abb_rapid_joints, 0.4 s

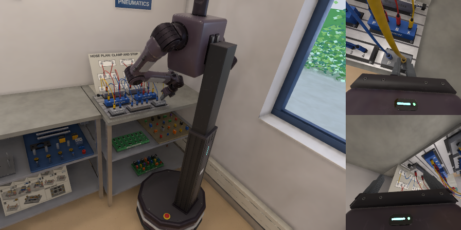R joints -28 42 30 115 -70 -19 47, 409 -362 1031, 49 30 -82, -52 86 1, 110. L joints 40 0 -106 89 -20 -82 119, 301 -152 912, 57 -9 -81, -15 -99 0, 13. Torso joints 914. Base. Camera -481 1031 1612, 43 -75 -51, -82 -56 14
T_ROB_R: MoveAbsJ [-28.1,42.4,29.8,114.5,-69.5,-19.0,47.1], vmax, fine, tool0;
T_ROB_R: g_MoveTo 109.6;
T_ROB_L: MoveAbsJ [39.6,-0.1,-105.8,89.3,-20.3,-82.4,119.3], vmax, fine, tool0;
T_ROB_L: g_MoveTo 12.6;
Set_torso [913.8];
Set_base [0.0,0.0,0.0];

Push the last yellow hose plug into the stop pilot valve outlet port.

T_ROB_R: MoveAbsJ [-28.1,42.3,29.8,114.5,-69.5,-19.0,47.1], vmax, fine, tool0;
T_ROB_L: MoveAbsJ [39.1,0.0,-104.9,89.7,-20.7,-83.1,118.7], vmax, fine, tool0;
T_ROB_L: g_MoveTo 0.5;
Set_base [0.0,0.1,0.0];
